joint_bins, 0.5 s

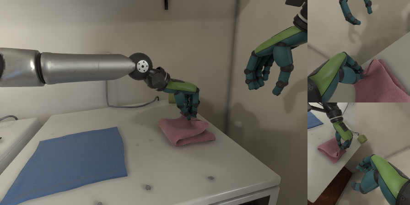R joints 77 19 -67 52 87 -63 -30, 723 -84 157, 0 1 -100, 56 83 1, 42, tips 15 18 124, 21 76 125, 4 75 125, -13 76 122, -27 78 109. L joints 62 29 -71 68 73 -33 -11, 715 95 53, 21 -15 -97, -72 65 -26, 0, tips 15 -37 125, 22 -50 126, 3 -49 127, -12 -47 121, -27 -49 109. Camera 254 -90 269, 77 55 -33, 56 -82 -6

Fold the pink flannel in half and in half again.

128 128 128 128 128 128 128 112 128 128 128 128 128 128 128 128 128 128 128 128 128 128 128 126 122 128 119 130 131 122 0 128 128 128 128 128 128 128 128 128 128 128 128 128 128 128
